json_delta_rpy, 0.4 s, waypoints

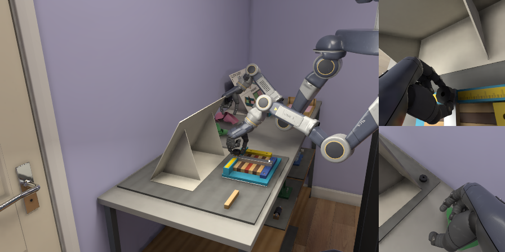R 421 -487 164, 11 24 -97, 91 -42 0, 26, tips 15 18 125, 15 75 125, 6 43 74, -10 40 66, -21 39 60. L 491 -184 82, 0 1 -100, -96 29 1, 15, tips 16 -25 124, 16 -66 125, 6 -44 71, -10 -40 63, -21 -39 57. Base. Camera 903 924 596, -18 -93 -32, -98 20 -4

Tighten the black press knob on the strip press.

{"right": {"position": {"x": 0.5, "y": 0.2, "z": -0.6}, "grip": 0.28, "thumb": {"thumb_x": 0.1, "thumb_y": 0.1, "thumb_z": 0.0}, "middle": {"middle_x": 0.0, "middle_y": 0.0, "middle_z": 0.1}, "ring": {"ring_x": 0.0, "ring_y": -0.1, "ring_z": -0.1}, "little": {"little_x": 0.2, "little_y": 0.0, "little_z": 0.0}}, "left": {"position": {"x": -0.1, "y": 0.7, "z": 0.5}, "rotation": {"roll": -0.5, "pitch": 0.0, "yaw": -48.9}, "grip": 0.00, "thumb": {"thumb_x": 1.3, "thumb_y": -23.7, "thumb_z": -7.5}, "index": {"index_x": 2.9, "index_y": 24.1, "index_z": -9.1}, "middle": {"middle_x": 0.1, "middle_y": -0.1, "middle_z": -5.0}, "ring": {"ring_x": 0.1, "ring_y": -0.9, "ring_z": -4.9}, "little": {"little_x": 0.3, "little_y": 0.0, "little_z": -3.8}}, "base": {"forward": 0.0, "left": -0.3, "turn_left": 0.0}}
